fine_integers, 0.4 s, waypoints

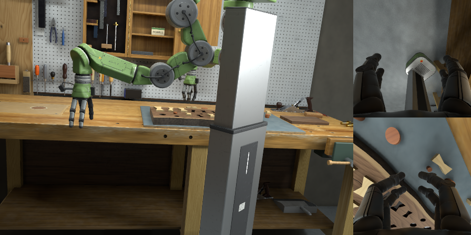R 507 -421 970, -1 1 -100, 21 -98 -1, 27, tips 18 -22 146, 18 21 146, -18 21 147, -18 -21 147. L 310 479 983, 0 0 -100, 65 -76 0, 126, tips 18 74 147, 18 -74 147, -18 -74 147, -18 74 147. Base. Camera -830 1227 1315, 64 -74 -22, -74 -67 8
50715,-42055,97038,-31122,-3386,192,2693,1837,-2184,14638,1842,2109,14644,-1842,2133,14683,-1842,-2128,14673,31030,47924,98281,-29431,-10956,71,12610,1842,7399,14658,1842,-7407,14654,-1842,-7408,14654,-1842,7407,14654,0,0,0

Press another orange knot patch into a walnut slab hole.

51480,-46629,95380,-31074,4033,169,2755,1837,-2184,14633,1842,2180,14706,-1842,2148,14690,-1842,-2152,14681,31058,47895,98269,-29440,-10959,91,12610,1842,7402,14656,1842,-7410,14652,-1842,-7410,14652,-1842,7410,14652,1,4,2
